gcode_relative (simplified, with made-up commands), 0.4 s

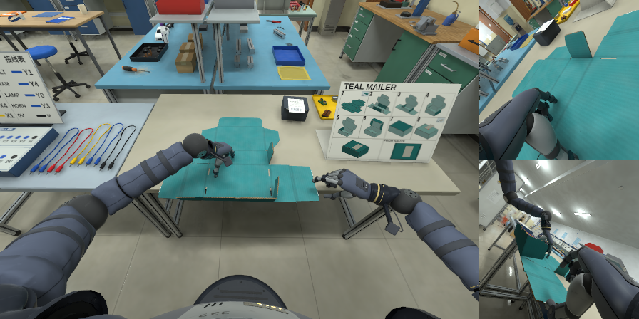R 453 -260 47, 29 65 -71, 28 65 71, 44, tips 15 6 120, 15 87 121, 6 44 75, -10 40 66, -22 39 60. L 568 82 13, 1 0 -100, -86 50 -1, 72, tips 15 13 122, 15 -103 124, 6 -44 75, -10 -40 66, -21 -39 59. Base. Head 2 50. Camera 122 4 586, 64 3 -77, 4 -100 0

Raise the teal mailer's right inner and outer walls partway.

T1 G91 G1 X-0.1 Y26.2 Z-19.3 A3.1 B-1.5 C0.6 S43.8
T2 G91 G1 X0.0 Y0.0 Z0.0 A0.0 B0.0 C0.0 S56.9
